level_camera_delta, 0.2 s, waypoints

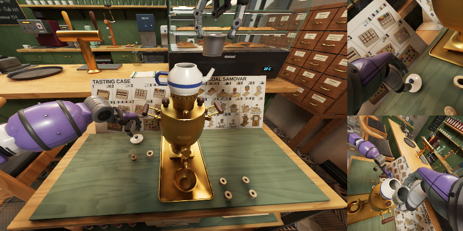R 98 7 334, 0 100 0, -82 0 57, 56, tips 15 12 124, 24 82 125, 6 83 125, -10 42 56. L -191 402 403, 0 100 0, -34 0 -94, 31, tips 15 -24 124, 23 -70 125, 6 -69 125, -10 -40 66. Base. Head -8 37. Camera 478, 0 60 80, 100 0 0

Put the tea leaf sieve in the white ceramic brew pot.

R449497508501500500486t501512499i500493499m500494499r500500501 L500500500500500500499t500500500m500500500r500500500
